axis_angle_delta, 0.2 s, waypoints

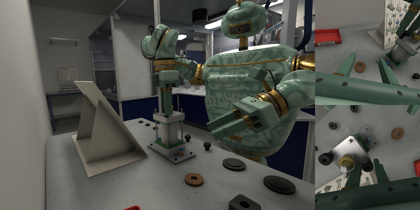R 535 -56 1013, 1 0 -100, 48 88 1, 31. L 532 111 985, 60 -67 -44, -74 -67 0, 57. Base. Camera 893 317 1125, -64 -74 -18, -75 66 -5

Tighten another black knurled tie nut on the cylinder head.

right position: 0.0 0.0 0.1; rotation: 0.00 0.01 1.00 6.6; gripper: 0.0
left position: 0.0 0.0 0.0
base: 0.0 0.0 0.0
